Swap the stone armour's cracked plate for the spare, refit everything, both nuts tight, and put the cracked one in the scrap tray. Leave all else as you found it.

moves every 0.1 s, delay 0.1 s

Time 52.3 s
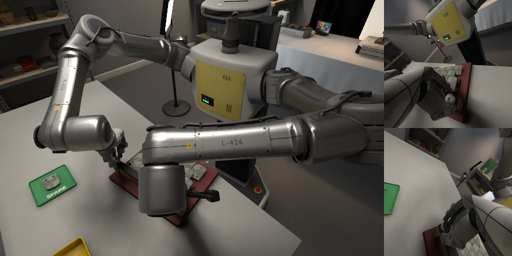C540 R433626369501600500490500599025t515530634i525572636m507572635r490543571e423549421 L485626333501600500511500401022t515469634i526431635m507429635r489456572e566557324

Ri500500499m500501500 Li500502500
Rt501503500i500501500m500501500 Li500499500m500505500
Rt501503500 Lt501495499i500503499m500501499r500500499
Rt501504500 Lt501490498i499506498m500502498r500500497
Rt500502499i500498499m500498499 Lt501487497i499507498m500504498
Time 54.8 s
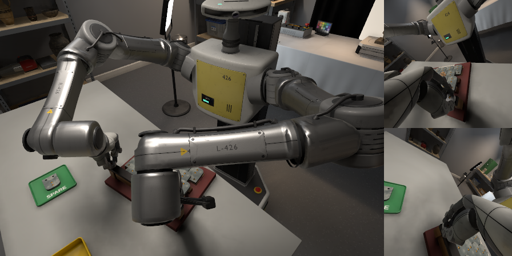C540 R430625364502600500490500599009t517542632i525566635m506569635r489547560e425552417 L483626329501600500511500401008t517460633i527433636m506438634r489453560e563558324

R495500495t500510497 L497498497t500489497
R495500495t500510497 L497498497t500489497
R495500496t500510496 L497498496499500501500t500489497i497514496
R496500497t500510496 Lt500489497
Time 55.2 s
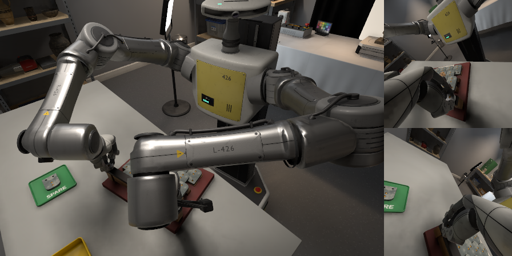C540 R428625362502600500490500599009t517542633i525566635m506569635r489547560e426553416 L482625328501600500511500401008t517460633i526433636m506438634r489453560e562559324

Rt500511496 L499498499t500490496
Rt500511496 Lt500489496m500504499
Rt500511496 Lt500489496
Rt500511496 Lt500489496
Rt500506498i499498499m500495498 Lt500494498i499508498m500502499
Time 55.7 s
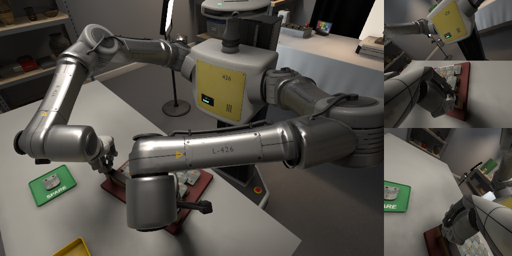C540 R427625361501600500490500599012t517540633i526567635m506570635r489547560e426554416 L482625327501600499511499401011t517461633i527431637m506437634r489453560e562559324

Rt500501500i500499500m500499500 Lt500499500i500501500m500500499
Rt500499500i500501500m500501500 Lt500501500i500499500m500499500
Lm500499500
Rt500499500i500501500m500501500 Lt500501500i499500500m500499500
Rt500499500i500501500 Lt500501500i499500500m500498500
Rt499496500i500505500m500504500 Lt499504500i499496499m500495500
Rt498490501i500507501m501507500r500498505 Lt498509500i499493498m500489500r500502505
Rt498489501m501507500r500499506 Lt498510501i499493498m501488500r500503507
Rm501503500r500499506 Li500497500m501493501r500503507
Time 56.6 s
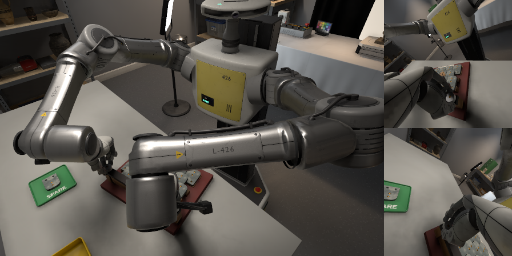C540 R427626361501600500490500599025t516533633i526573635m507576635r489545563e426554416 L481625327501600499511499401024t516467633i525425635m506428634r489454563e562559324

Rt499496501m500499500r500499505 Li500501501m500499501r500501506
Rm500497500r500498505 Lt500502500i500502500
Rt500499500m500497500 Lm500501500
Lr500500501
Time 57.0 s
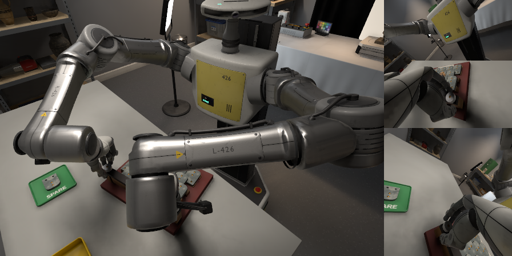C540 R427626361501600500490500599032t515527635i526575636m507576635r489543570e426554416 L482625327501600499511499401032t515473634i525425636m506425635r489456570e562559324

hold
Rt500499500
hold
R501499502m499498499 L500499502
R503499505 L502499503
R503500506 L503500504
R502500504 L502501503
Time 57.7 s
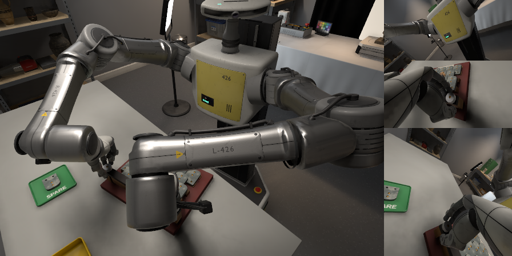C540 R428626362501600500489500599032t515527634i526575636m506574635r489543571e425553416 L482625327501600499511499401032t515473634i525425635m507425635r489456571e563558324

R501501502m501501501 L501501502
R500502501 L500502501
R500502502
R500502502 L500502501
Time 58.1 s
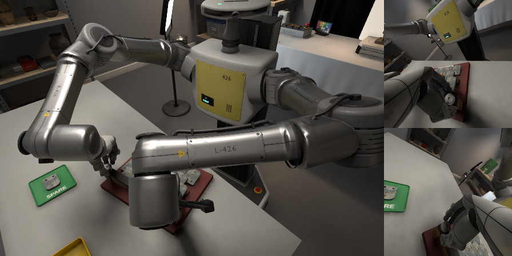C540 R428626362501600500490500599032t515526634i526575636m507575636r489543571e425553416 L482626328500600499511499401032t515473634i525425635m507426635r489456571e563559324

hold
Lm500499501
hold
hold
R499497501 L500499500m500499502
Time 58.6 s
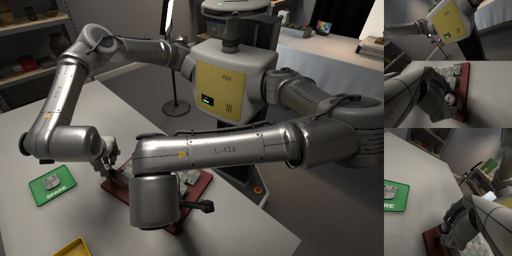C540 R428627362501600500490500599032t515526634i526575636m507575636r489543571e425554416 L482626328500600500511500401032t515473634i525425635m507426634r489456571e563559323

R499495500 L501497500m500498502
R499495501 L501497501
hold
hold
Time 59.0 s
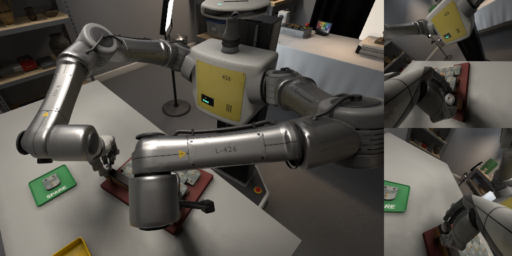C540 R428626362501600500490500599032t515526634i526575636m507575636r489543571e425553417 L482625327501600499511499401033t515473634i525425635m507424636r489456571e563559324

Lm500501499
Rt500502500i500497500m500497500 Lt500499500i500501500m500504499
R500499501t501505500i500494500m500494500 Lt501496500i500504500m500507499
Ri500494500 Li500508500
Rt501504500i500494499m500494499 Lt501496500i500504500m500505500
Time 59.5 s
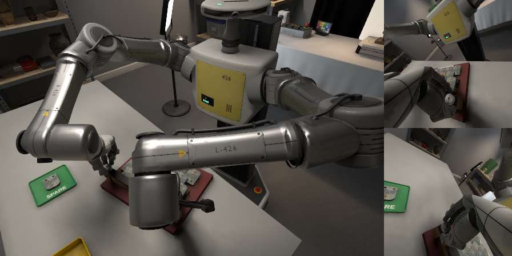C540 R428626362501600500490500599024t515530634i526570636m507571636r489543571e425553416 L482625327501600499511499401025t515470634i525429635m507430635r489456571e563559324

Rt501504500i500499499m500499499 Lt501497500i500504500m499500500
Lt500497500i500499500m500499500
Rt500501500i500498500m500498500 Lt500497500
Rt500504499i499495500m499495499r500500499 Lt500501500i500501500m500501500
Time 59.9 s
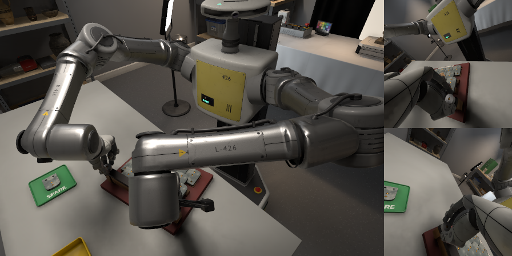C540 R428626362501600500490500599021t516533634i526570635m507570635r489543571e425553416 L482625327501600499511499401022t516467634i525430635m507429636r489456571e563559324

Rt501509497i499493499m499493498r500500497 Lt500496499i500504499m500504499
Rt501511497i499492498m499493497 Lt501491498i500507499m500506498r500500497
Rt501512497i499492498m500492498r500500497 L500499501t501488497i499507498m500506498
Rt501511497m500493498r500500497 Lt501489497r500500497
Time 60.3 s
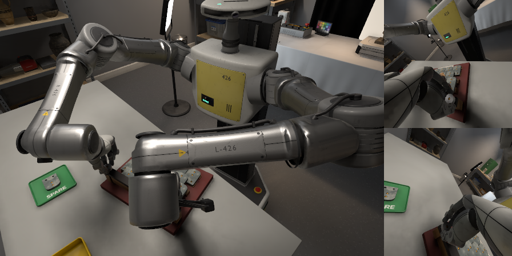C540 R428626362501600500490500599017t516535634i526568636m506568635r489543568e425553416 L482625328501600499511499401018t516466634i526432635m507431635r489456569e563559324

Rt500511497r500500497 Lt501489497i499507498m500507498r500500497
Rt500511497r500500497 Lt501489497r500500497
Rt500511497r500501497 Lt501489497r500500497
Rt500511497r500501497 Lt501489496r500499497
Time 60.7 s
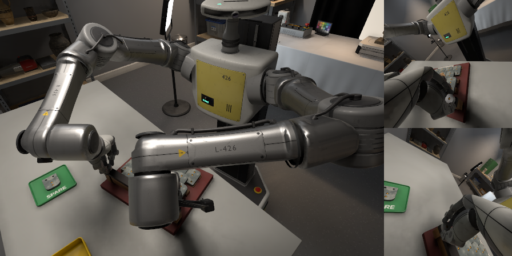C540 R428626362501600500490500599017t516534634i526567636m506568636r489544564e425553416 L482625328501600499511499401018t516466634i526432635m507432635r489456565e563559324

Rt500511497r500501497 Lt501488496r500499497
Rt500511496r500501498 Lt501489497r500499497
Rt500511496 L501499500t501489497r500499498
Rt500511497r500502499 Lt501489497r500499498
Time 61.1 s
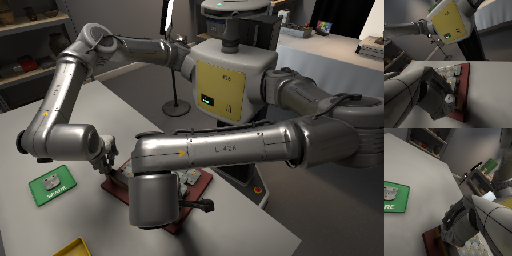C540 R428626362501600500490500599017t516534634i526567636m506568636r489545561e425553416 L482625327501600499511499401018t516466634i526432635m507432636r489455561e563559324

Rt500511497 Lt501489497r500499499
Rt500511497
Rt500511497
R500499501500496500500t500511497 L501499500500496500500
R500499501500489500500t500511497 L501499500500489500500
R501499501500484500500t500511497e507494498 L501499500500484500500e510495501
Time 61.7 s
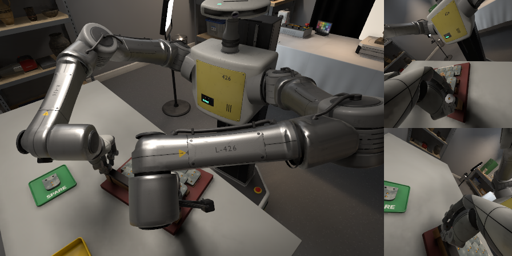C540 R428626362501600500486500599017t516534634i526567636m506568636r489547560e426552416 L482625327501600500515499401018t516466634i526432635m507432636r489454560e565558324

R501499501500482500500t500511497 L501499500499482500500
R501499501500482500500t500511497 L501499500499481500500
R501499500500482500500t500511497 L501499500500481500500
R501499500499482500500t499511497 L501499500500482500500
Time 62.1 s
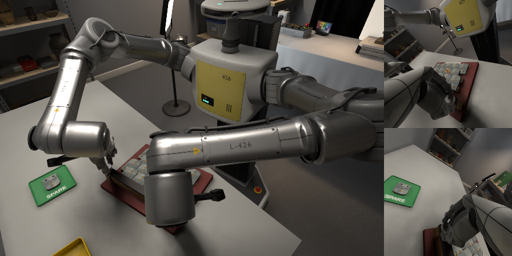C540 R428626362502600501461500592017t516534634i526567636m506567636r489547560e428549417 L483625327501600499540499408018t516466634i526432635m507431636r489454560e571556324

R501500501499481500500t499511497 L501499501499482500500e513492503
R500500501500482500500t499511497i498492497 L501499501499481500500e513491504
R501499501500482500500t499511497 L501499501500481501500e513491504
R501499500500482500500t499511497i498493498 L501499501500482501500
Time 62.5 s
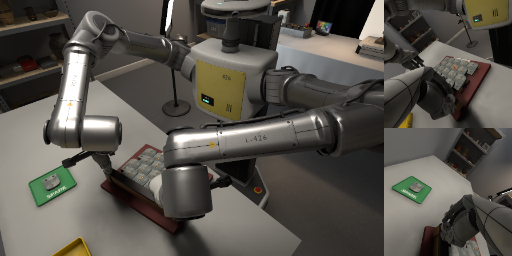C540 R428626362501600501439500579017t516534634i526567636m506568636r489547560e428545419 L483625327502600499562498422018t516466634i526432635m507431636r489454560e577552326

R501499500500482500500t499511497 L501499501499482500500
R501499501499482500500t499511497 L501499501499481500500
R500499501499482500500t499510497 L501499500500481500500
R501499501500482500500t499510497 L501499501500482501500e507488508
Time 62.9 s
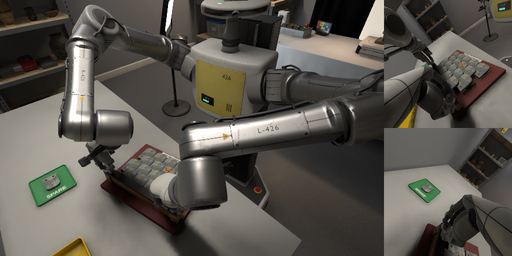C540 R428626362501600501420500560017t516535634i526567636m506568636r489547560e427542422 L483625328502600499580498440018t516466634i526432635m507431636r489454560e582548328

R501499501500482500500t499511497 L501499501499482500500
R501499501500486500500t498511497 L501499501499485500500
R501499501500493500500t498510497
Rt498510497
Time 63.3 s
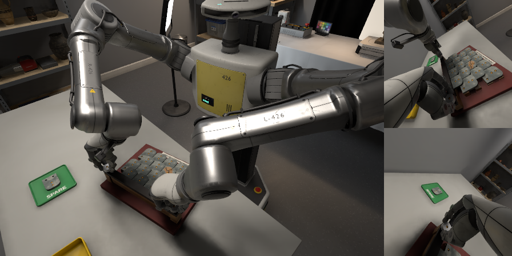C540 R429626361501600502409500541017t516535634i526567636m506568636r489547560e426540425 L483625328502600500591498460018t516466634i526432635m507432636r489454560e584543332

Rt498510497
Rt498510497
R501499501499496500500t498510497 L501499501500495500500
R501499501499488499500t498510497e498495505 L500500501500488500500
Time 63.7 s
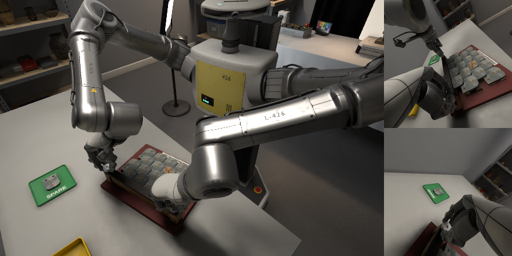C540 R429626361500600502408500539017t516535634i526567636m506568636r489547560e426539425 L483625328502600500593499462018t516466634i526432635m507432636r489454560e584542332

R501499501500483499500t498510497 L500501502499483500500
R501499501500481500500t497510497i499492497m501493497 L501501502499481500500
R501499501500480500500t497510497 L501500501499480500500e489473518
R501499501499480500500t497510497 L500500501499480499500e483470521
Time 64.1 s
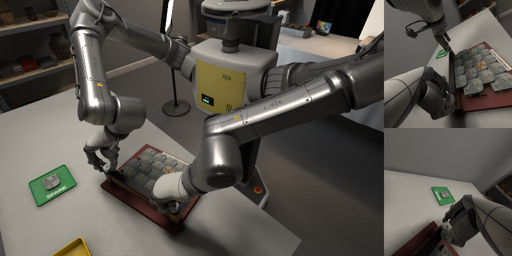C540 R429626362500600502401500514017t516535634i526567635m507568636r489547560e424536429 L483625328501600500599499487018t516466634i526432635m507432635r489454560e583532338

R501499501499481500500t497510497 L500500500499481500500e478468524
R501498501500483499500t497510497 L501500500500483500500e482475519
R501498500500484499500t497510497 L501500502500484500500e499497503
R501499501500483500500t497510497 L501500502500483500500t502491498m499505498e516519485
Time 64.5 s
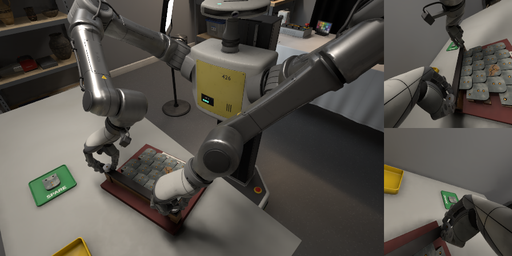C540 R429626362501600502401501488017t516534634i526567635m507568635r489547560e421535434 L483625328502600500599498512018t516467634i526432635m507433635r489454560e578524345

R501499501500481500500t497511497m500494498 L501500501499481500500t502489497e521530477
R501498501500480500500t497511497 L501500501499480501500t502488497e516530479
R500498501499481500500t497511497 L501499501500480501500e510525484
R500498501499481499500t497511497 L501499501500480500500e504520486
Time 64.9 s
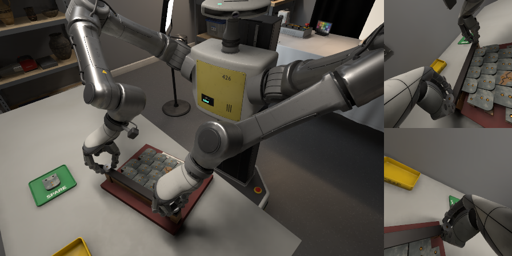C540 R429626362500600502408500462017t516534634i526566635m507568636r489547560e417534440 L483625329502600500592498539017t516466634i526432635m506433635r489454560e586534338

R500499501500481499500t497511497 L500499501500480500500e498517488
R501499501500480500500t497511497 L500499501499481500500e494513491
R501499501499481500500t497512497 L500499501499481500500e490506495
R500499501499481499500t497512497i498494499 L500500501500481500500e485499498
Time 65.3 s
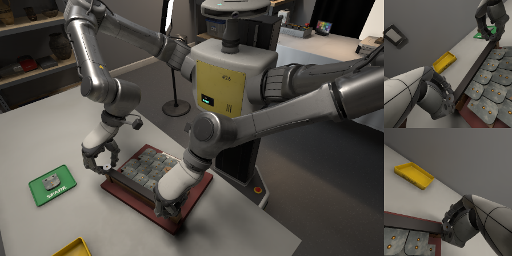C540 R429626362499600502422501438017t516534634i526566635m507568636r489547560e412536447 L483625329502600500578498563017t516466634i526432635m506433635r489454560e585539334

R500499501500481499500t497512497 L500500502500481500500
R500499501500480500500t497512496i499494498 L500499502499481500500
R500499501500481500500t497512497 L500499501499481500500t502490497
R501499501499481499500t497512496 L500499501500481499500t502488497i498507498
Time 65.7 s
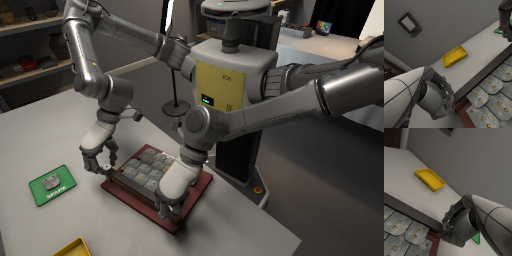C540 R430626362499600502442501419017t516534634i526566635m507567636r489547560e406538453 L483625329501600500557499582017t516466634i526432635m506433635r489454560e578537335

R501499501499481499500t497512496 L500499501500480499500
R500499501500481499500t497512496 L500499501499480500500t502490497m500504498e475491505
R501499501500481500500t497512497 L500499501499481500500t502491498i499506499m500503499r500499500e475491506
R501499501500480500500t497512497 L500500501499481499500t502490497i499506498m500504498e475492506
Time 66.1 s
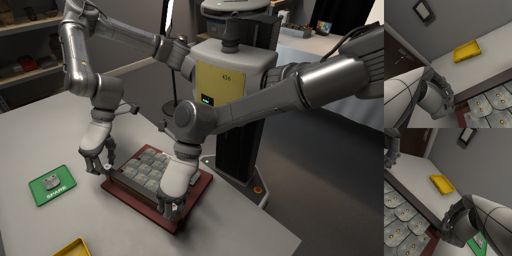C540 R430626362499600502466502406017t516534634i526566635m507567635r489547560e401543459 L483625329501600501532499595018t516467634i525432635m506433635r489454560e570534336

R501499501500480499500t497512497 L500500501500481499500t502491498m500503499e475494506
R500499501500481499500t497512496 L500499501500481500500t502489497e475494506
R500499501499483499500t497512496 L500499501500482500500t502488497m500504498e477495506
R500498501499489499500t497512496 L500499501499489499500i499506498
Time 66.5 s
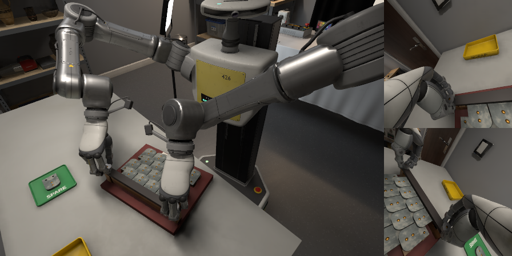C540 R430625362499600502493502400017t516533634i526566635m507567636r489547560e397549463 L483625329501600501506499600018t516467634i525432635m506433635r489453560e561531339

Rt497512497
Rt497512497 Li499507498
Rt497512497
Rt498508498i499496499m500496499 Lt501491498i499505499m500503499
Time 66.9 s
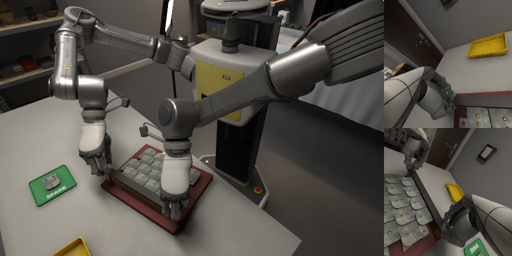C540 R430625362499600501497501400019t516533635i527567636m507568636r489547560e396550464 L483625329502600500503500600019t516468634i525432635m506433635r489453560e560530340

Rt499502500i500499500m500499500 Lt500497500i500501500m500501500
Rt500499500i500501500m500501500 Lt500501500i500499500m500499500
hold
Rt500499499m500501499 Lt500501500i500499500m500499500
Ri500501500m500501500 Li500499500m500499500
Rt500497500i500503500m500504500 Lt500503500i500497500m500496500
Rt499495500i499507500m500506500r500498503 Lt499505500i500495500m500494500r500502503
Rr500497507 Lt499504500r500501505
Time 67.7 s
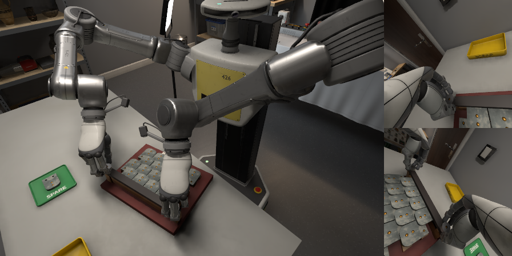C540 R429625362499600501497501400026t515529634i526571635m507573636r489546561e396550464 L483625329502600500503500600027t515471634i526428635m506428635r489454561e560530340

Rr500497507 Lr500501506
Ri500501500r500499506 Li500499500r500501506
Rr500500504 Lr500501505
Rr500500503 Lr500502504
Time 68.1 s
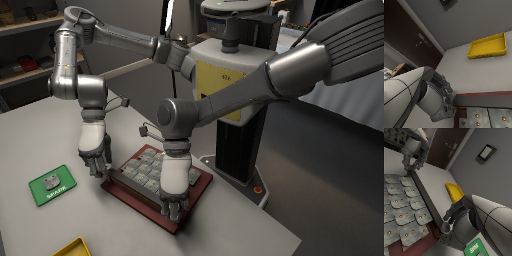C540 R429625362499600501497501400032t515527634i526575635m507575636r489543569e396550464 L483625329502600500503500600032t515474634i526426635m506425635r489455569e560530340

hold
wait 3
R502500500
hold
R501499500
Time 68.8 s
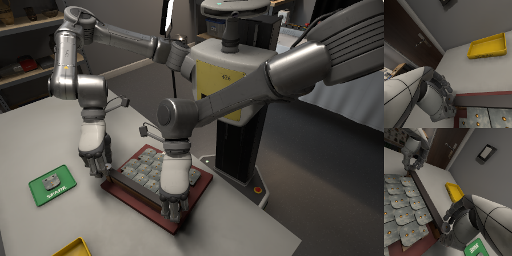C540 R430625362499600501497501400033t515526634i526575635m507575636r489543571e396550464 L483625329502600500503500600032t515474634i526425635m506425635r489457571e560530340

hold
hold
R501499501500503501500 L501499500500502500500
R501500501500517501500 L501499500501516500500
